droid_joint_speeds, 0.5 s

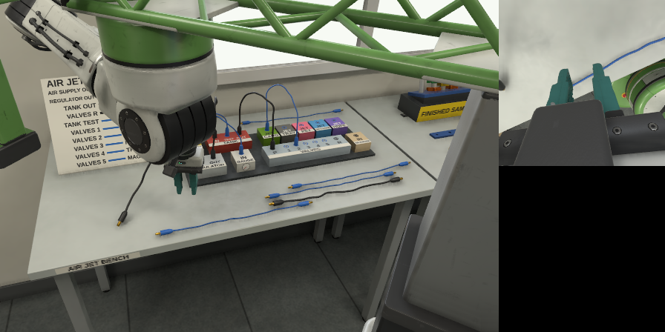R joints 11 105 132 124 -73 -46 -74, 515 -263 104, 5 -7 -100, -90 -44 -1, 28. Torso joints 488. Base. Camera -5 390 755, 37 -73 -57, -88 -47 2

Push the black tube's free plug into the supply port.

[-0.46, -0.17, -0.08, -0.41, -0.51, -0.51, 1.83, 0.67, -0.002, 0.000, 0.000, 0.000]
